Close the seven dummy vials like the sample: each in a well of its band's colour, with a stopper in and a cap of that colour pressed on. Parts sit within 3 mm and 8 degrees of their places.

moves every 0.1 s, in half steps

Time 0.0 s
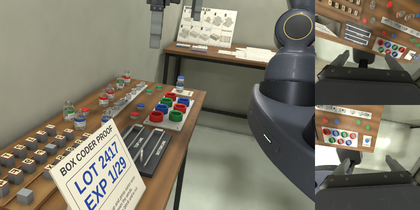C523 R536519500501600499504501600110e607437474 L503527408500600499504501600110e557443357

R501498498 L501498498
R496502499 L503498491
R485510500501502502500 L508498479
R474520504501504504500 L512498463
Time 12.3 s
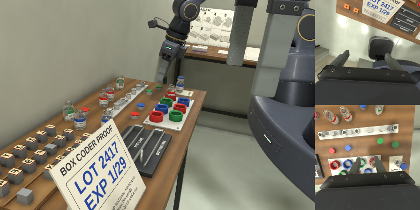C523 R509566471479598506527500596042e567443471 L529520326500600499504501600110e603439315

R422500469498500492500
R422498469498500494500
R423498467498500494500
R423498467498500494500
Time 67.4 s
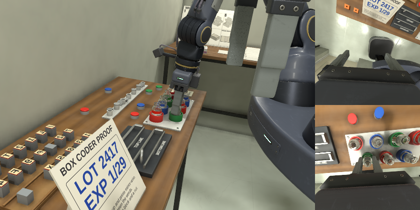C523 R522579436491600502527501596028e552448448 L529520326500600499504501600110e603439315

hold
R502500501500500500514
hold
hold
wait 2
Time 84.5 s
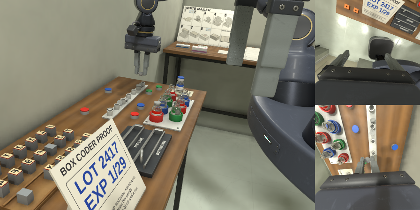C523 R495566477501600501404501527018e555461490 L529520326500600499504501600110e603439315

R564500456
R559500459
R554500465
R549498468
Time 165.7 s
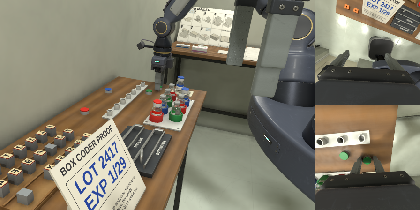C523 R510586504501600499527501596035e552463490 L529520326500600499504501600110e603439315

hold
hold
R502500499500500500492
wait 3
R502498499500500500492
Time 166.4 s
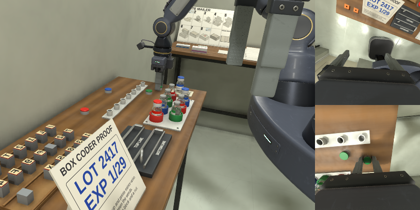C523 R510586504501600499527501596025e552463490 L529520326500600499504501600110e603439315

R502498499500500500492
hold
hold
R502498499501500502492
hold
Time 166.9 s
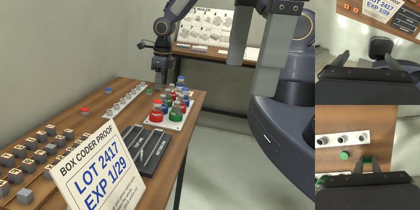C523 R511586503500600499527501596024e552463490 L529520326500600499504501600110e603439315

hold
hold
R500488500
R499476498
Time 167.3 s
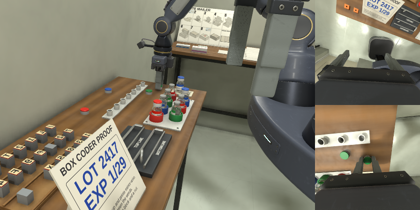C523 R510585504500600499527501596024e553462490 L529520326500600499504501600110e603439315

R501464498
R502458499
R502446499
R503438495
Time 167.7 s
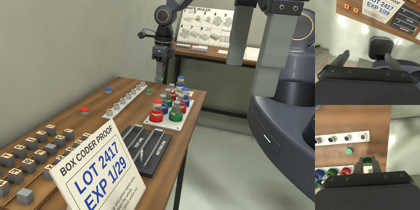C523 R510574503500600499527501596024e558457488 L529520326500600499504501600110e603439315

R504440478
R508452456
R509470434
R512490423
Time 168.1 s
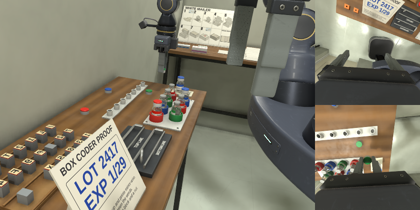C523 R512566493500600499527501596024e563450483 L529520326500600499504501600110e603439315

R514500421
R514500421
R513498427
R513498431
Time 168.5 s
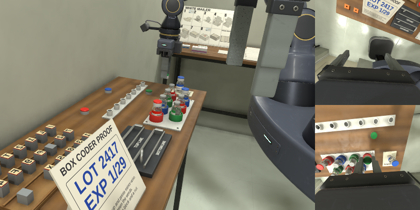C523 R514566476500600499527500596024e564447476 L529520326500600499504501600110e603439315

R513500438
R511500447
R511498453
R510498457
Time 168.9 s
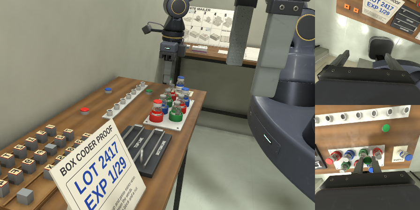C523 R516566464500600499527501596024e563445472 L529520326500600499504501600110e603439315

R507504469e493502496
R504512480
R502516491
R501514498
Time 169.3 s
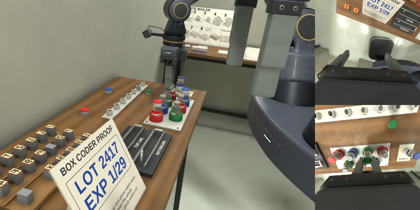C523 R516569460500600499527501596024e561446471 L529520326500600499504501600110e603439315

hold
hold
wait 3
R500500500
R500502500
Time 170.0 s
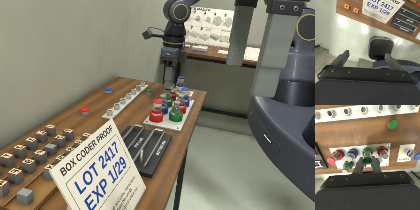C523 R516569461500600499527501596024e560446471 L529520326500600499504501600110e603439315

R500504500
R500506500
R502506499
R502506499
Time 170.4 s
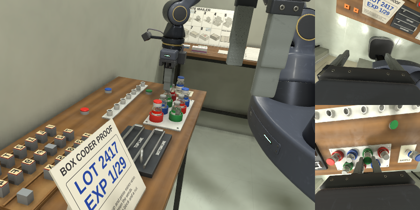C523 R516571461500600499527501596024e559447470 L529520326500600499504501600110e603439315

R502506499
R502506499
R502508499
R502510499
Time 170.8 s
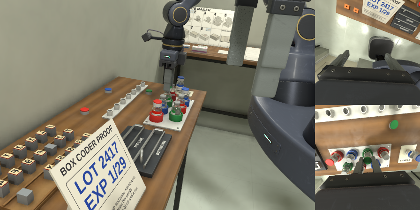C523 R516571461500600500527500596024e558447470 L529520326500600499504501600110e603439315

R502512499
R502514499
R502514499
hold
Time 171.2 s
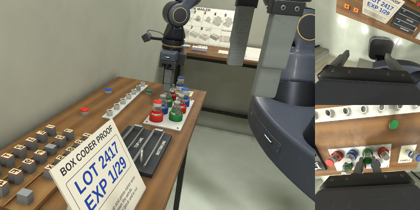C523 R516571461500600500527500596024e558447470 L529520326500600499504501600110e603439315

hold
R502510499
R502508499
R502504501
R502502501
R504500499
